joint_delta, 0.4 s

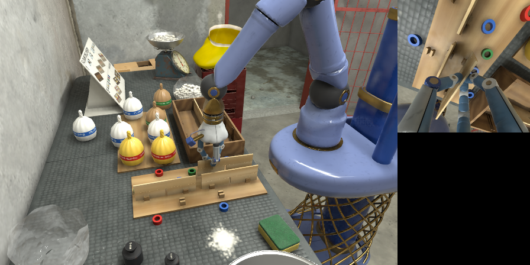R joints -21 23 -24 125 16 35 75, 427 2 76, 0 0 -100, 1 -100 0, 0, tips 0 -11 145, 5 3 145, -5 3 146. Torso joints 456. Base. Camera 618 690 632, -18 -83 -53, -98 22 -1

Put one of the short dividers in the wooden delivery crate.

R521439460474454583482541t500529479i467481465m535479463 B500500500
